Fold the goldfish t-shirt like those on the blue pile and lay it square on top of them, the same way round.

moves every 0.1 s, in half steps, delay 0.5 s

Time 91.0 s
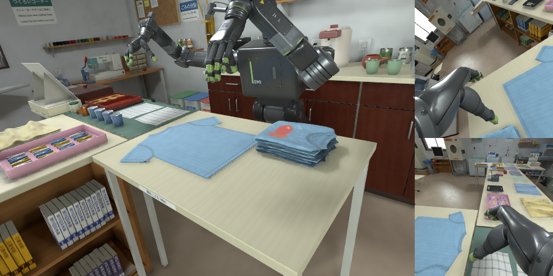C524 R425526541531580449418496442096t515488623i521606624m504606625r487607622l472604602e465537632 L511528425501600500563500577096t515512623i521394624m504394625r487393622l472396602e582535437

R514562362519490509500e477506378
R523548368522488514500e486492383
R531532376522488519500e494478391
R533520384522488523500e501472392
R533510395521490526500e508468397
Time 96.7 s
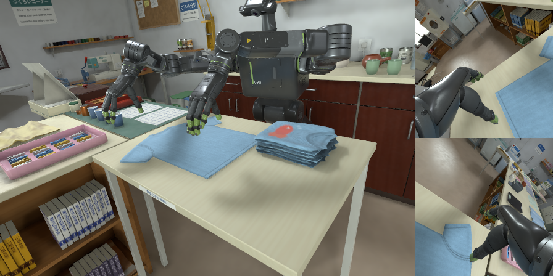C524 R426560453499600501432500427096t515488623i521606624m504606625r487607622l472604602e456534546 L495560414501600500568500573096t515512623i521394624m504394625r487393622l472396602e592519436

R493556490t500502501i500499501r500498500l500499501 L494554492t500498501i500501501r500502500l500501501
R492566488t500506501i500495501m500492500r500496500l500497502 L491564489t500494501i500505501m500508500r500504500l500503502
R491572491t500508500i500490500m500488500r500491500l500494503 L491570491t500492500i500510500m500512500r500509500l500506503
R492572493t500512500i500489500m500488500r500488500e504530494 L494570492t500488500i500511500m500512500r500512500e488532497
R491566491t500511500m500488500r500488500l501492503 L494566492t500489500m500512500r500512500l501508503
R492558488t500510500i500493499m500488500r500488500l501492503 L494560492t500490500i500507499m500512500r500512500l501509503
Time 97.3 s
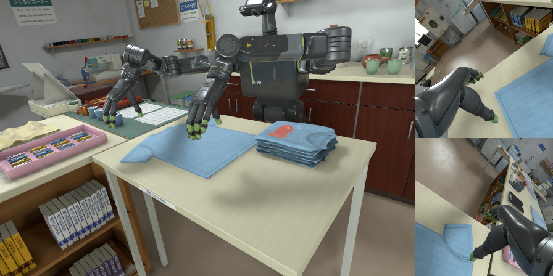C524 R425565452499600501432500427096t515492624i521603625m504605625r488602622l472601604e456536546 L495565413501600500568500573096t515508624i521397625m504395625r488398622l472399604e591521436

R493550490t500512500i500489500m500488500r500488500l500491502 L497552493t500488500i500511500m500512500r500512500l500509502
R497536493t500511500i500487500m500489500r500490500l500492501 L499538494t500489500i500513500m500511500r500511500l500508501
R499516498t500503500i500490500m500495500r500495500l500490500 L501518497t500497500i500510500m500505500r500505500l500505500
Rt500502500i500495500m500496500r500497500l500496500 Lt500498500i500505500m500504500r500503500l500505500
Ri500499500m500499500l500496500 Li500501500m500501500l500505500
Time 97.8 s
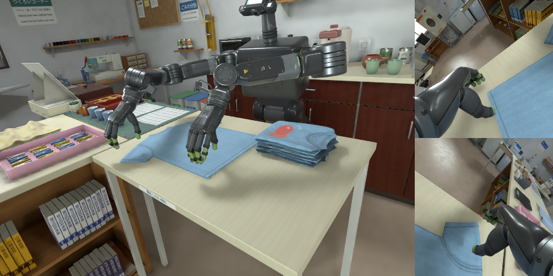C524 R422584449500600501432500427070t515505625i521592625m504589625r488589622l472593608e457544544 L492583411501600500568499573071t515495625i521408625m504411625r488411622l472407608e589529435

Rt500511498i500496499m500497499 Lt500489498i500504499m500503499
R503500501t500501500i500499500m500499500 L501500502t500499500i500503500m500503500r500503500
R504508498t500505499i500496500m500498500 L503508503t500499500i500501500m500501500r500504500l500504500
R507514497t500497501i500501501m500501501 L507516506t500495499i500503500m500502500
R507516497 L509518505t500499500i500501500m500502500l500502500
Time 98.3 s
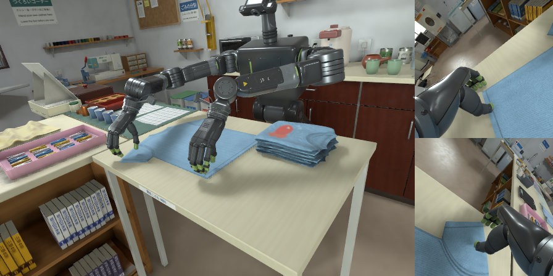C524 R421591447499600501432500427047t515514625i521577625m504577625r488578622l472581609e458548543 L491591409501600500568500573048t515486625i521423625m504423625r488422622l473418609e588534435

R508512498i500502500m500501500 L508516503t500494499i500503500l500501500
R504510500t500499500 L505512502t501486497i500508499m500505499
R503508501 L503508501t500498500i500501500m500501500
Lt500504501
L501500502t499509502i500496501m500498501
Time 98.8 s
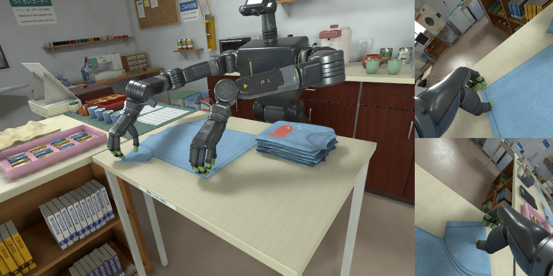C524 R422593447500600501432500427041t515519624i521575625m504576625r488577622l472579609e459549542 L492593410501600500568500573038t515479624i521426625m504426625r488427622l473424609e588535435

Lt499506501i500497501
Lt499505501
Rt500503500i500498500m500498500r500498500l500498500 Lt500501500i500501500m500501500r500502500l500502500
R503500503t500505499m500499500r500494500l500494500 Lt500496500i500503500r500507500l500507500
R505502506t501517497i500492499m500496499 L504502505t501487497i500507498m500503499
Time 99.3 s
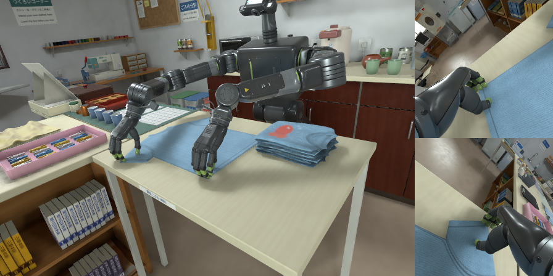C524 R422595446499600501432500427043t515517625i521576625m504576625r488577622l472579609e459551542 L492596410501600500568500573031t515475624i521429625m504429625r488427622l472425609e588537434

R506502508t502530492i500485497m500492498r500495500l500495500 L507502506t502475493i500513497m500506498
R506502508t504537486i500479495m500488497r500497500l500497500 L507500506t504465486i500519494m500510497r500503500l500503500
R505500506t503529487i499482495m500488497r500495500l500495500 L506500504t503471487i499516495m500510497r500503500l500503500e500494500
R505498506t502517492i499487496m500490498r500493500l500494500 L505498506t502482491i499512496m500509498r500504500l500504500
R505498506t502512495i499487496r500493500l500493500 L505496506t502484492i499514496m500506499r500505500l500505500
R505498506t503509497i500485496m500495500r500494500l500494500 L505498506t503484492i500516495m500505500r500505500l500505500
R505498506t503509496i500484495m500495500r500495500l500495500 L504498505t503483491i500517494m500505499r500505500l500505500
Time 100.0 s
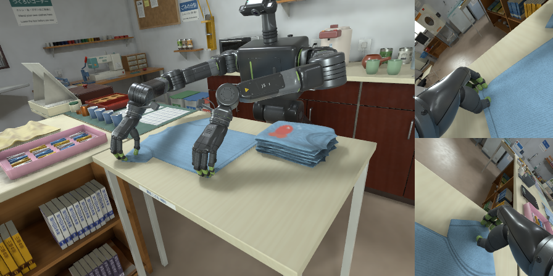C524 R423596447499600500432500427023t516532622i521569624m504572624r488571622l472573609e458551543 L493596411501600500568500573017t516466622i521435624m504431624r488433622l472431609e589537434

R508500507t503511495i500484494m500494499r500495500l500495500 L504500505t503482490i499518493m500506499r500504500l500504500
R508500507t503513493i499483493m500494498r500495500l500495500 L504500505t503481490r500503500l500503500
R507500506t503514492i498483493m501494498r500496500 L505500506t503480489i499519493m501506499r500503500l500503500
R507500506t503515492i498483493r500497500l500497500 L507500506t503479488i499520492m501506498
R507498506i499482493m501495499r500498500 L507500506t503479488i499521492r500502500l500502500
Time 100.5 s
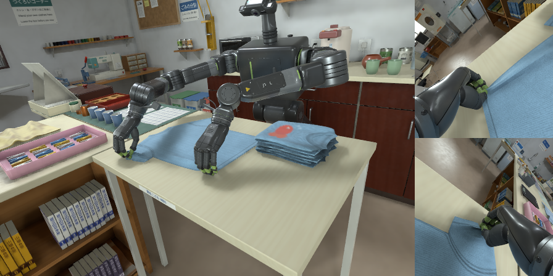C524 R424596448499600501432500427000t516554615i521559624m504558622r488562622l472564609e457551545 L494596412501600500568500573000t517451618i521441624m504443622r488440622l472438609e590536434

Rt505516491m500494499r500498500l500498500 Lt503478487m500507497r500502500l500502500
Rt504517490i498481492m500493498r500498500l501498500 Li500522491
Rr500498500l501497500 Lt503477487m500507497r500502500l501502500
Rt504515491i495486494m501493497r500497500 Lm500507497
Rt500484509i497504503m500500502r500495500l500496500 Lt501477487i491518492r500502500l500502500
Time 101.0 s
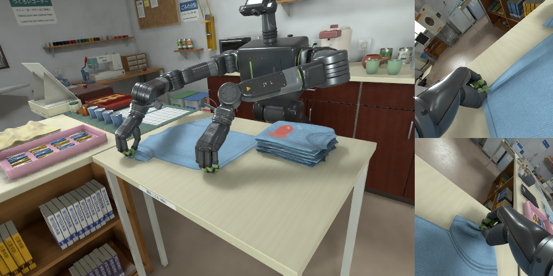C524 R425596449499600500432500427000t515554616i520557624m504555622r488556622l472558609e457552546 L494596413500600500568500573000t517451619i521441625m504445623r488444622l472443609e591535434

Rt500485509i498503503m500499502r500494500l500495500 Li490517493m501508497
Rt501486508i500501502m500498501l500495500 Li492518492
Rt501488507i499498501m501495500 Lt505479487i498522490m502510496r500501500l500501500
Rt501490506i499496500m501495500 Lt506478487i500523490r500501500
R501498502i499495499m501494499 L503500501
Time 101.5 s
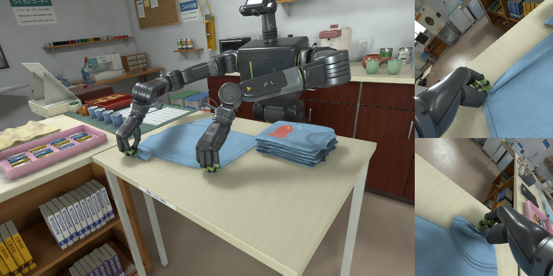C524 R426596450499600501432500427000t515558615i523550622m504553623r488553622l473555609e456552547 L495596413501600500568500573000t518449619i530445624m504446623r488447622l473445609e591535434

R504492505498500501500t501492504m501496499 L503496501498500501500t505478486m501511494r500501500l500501500
R508480507496500502500t503504497i497487495m501493496 L503490503t504477486r500501500
R509466511495500504500t504517489i496479491m501489494e490482516 L507482506497500503500m500512495
R509456511495500504500t506525482i496474487m502486491 L508476507496500506500
R509458511495500504500t506524484m502487493 L508476507494500505500m501512494
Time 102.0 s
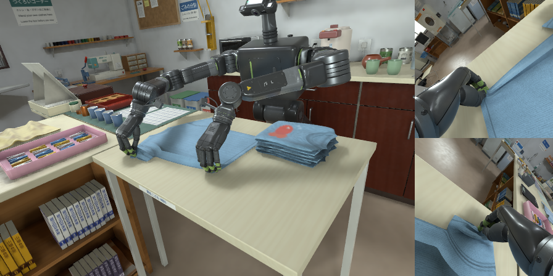C524 R426595450499600501432500427000t514556620i522553626m503552626r488547622l472549609e457552547 L495595413501600500568500573000t515448619i521443626m504444625r488449622l472447609e591535434

R510464508i496478489 L507480506495498504500i494522490r500501500l500501500
R506472508497500503500 L503486503497498503500
R505480506 L503490503t504477485
Rm502490494
R501494502t502495502i498496498m501500499r500504500l500504500
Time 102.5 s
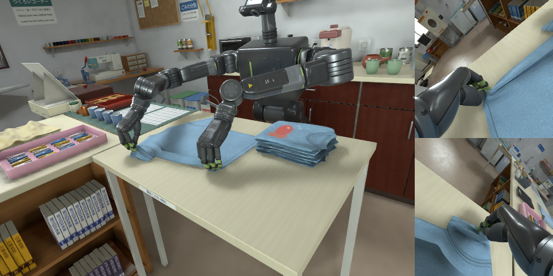C524 R427590451497600498432496427000t513557619i522550626m502549626r488547622l473549609e454549550 L496593414498600498568503573000t515447619i525444626m503445625r488450622l472448609e593534433

hold
Rt503498501i498494497m501499499
Rt505515491i498484492m501493496
Rt505519489i498481491m501492495
Ri498482491
